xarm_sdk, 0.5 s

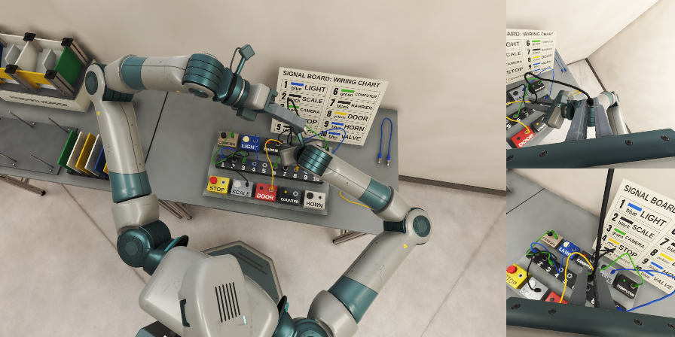R 584 51 239, 40 41 -82, 72 -70 0, 12. L 510 26 541, 33 -75 -58, -17 -65 74, 13. Base. Camera 150 -52 1157, 30 17 -94, 50 -87 0
right.set_servo_cartesian([584.1, 51.3, 239.4, -180.0, -34.8, 45.7])
right.set_gripper_position(83)
left.set_servo_cartesian([509.7, 25.8, 540.9, 127.9, -19.9, 8.9])
left.set_gripper_position(83)
base.move(0.0, 0.0, 0.0)

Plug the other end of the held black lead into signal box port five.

right.set_servo_cartesian([618.5, 4.3, 215.0, -180.1, -35.0, 45.0])
right.set_gripper_position(0)
left.set_servo_cartesian([513.3, 41.8, 425.3, 147.3, -33.8, -9.8])
left.set_gripper_position(0)
